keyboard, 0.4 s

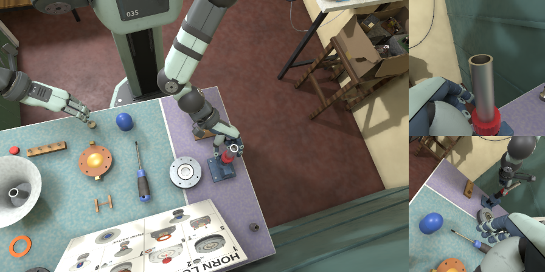R -295 608 286, 0 100 0, 99 0 -10, 81, tips 13 -10 103, 18 89 104, 3 89 105, -11 90 102. L 140 680 196, 11 74 -66, -99 0 -17, 33, tips 13 -8 105, 12 -71 106, 5 -36 62, -8 -34 55. Base. Camera 807, 10 93 35, 99 -10 0

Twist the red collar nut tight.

L> a1 w1 q6
